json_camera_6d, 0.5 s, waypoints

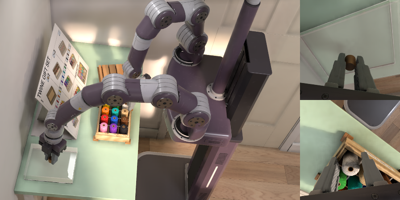R -102 16 1850, -13 62 77, 68 62 -38, 44. L -388 229 1646, -21 71 67, 84 48 -24, 21. Base. Camera 1522, 13 -62 -77
{"right": {"position": [-0.102, 0.016, 1.850], "rotation": [0.717, -0.476, 0.509, 0.684, 0.620, -0.384], "gripper": 0.044}, "left": {"position": [-0.388, 0.229, 1.646], "rotation": [0.491, -0.519, 0.700, 0.844, 0.481, -0.236], "gripper": 0.021}, "base": [0.000, 0.000, 0.000]}

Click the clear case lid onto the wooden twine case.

{"right": {"position": [-0.097, -0.021, 1.838], "rotation": [0.782, -0.411, 0.468, 0.608, 0.666, -0.432], "gripper": 0.049}, "left": {"position": [-0.375, 0.188, 1.595], "rotation": [0.603, -0.442, 0.665, 0.763, 0.563, -0.317], "gripper": 0.000}, "base": [0.000, 0.000, 0.000]}
